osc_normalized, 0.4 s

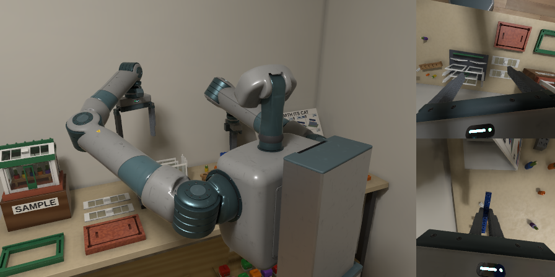R 668 -442 908, 1 0 -100, -92 40 -1, 14. L 668 83 1123, 0 0 -100, 0 100 0, 128. Base. Camera -455 619 1561, 73 -59 -35, -63 -78 -2

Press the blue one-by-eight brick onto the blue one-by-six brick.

[-0.520, -0.221, 0.124, 0.008, -0.003, -0.225, 1.00, 0.000, 0.000, 0.000, 0.000, 0.000, 0.000, -1.00, 0.000, 0.000, 0.000]
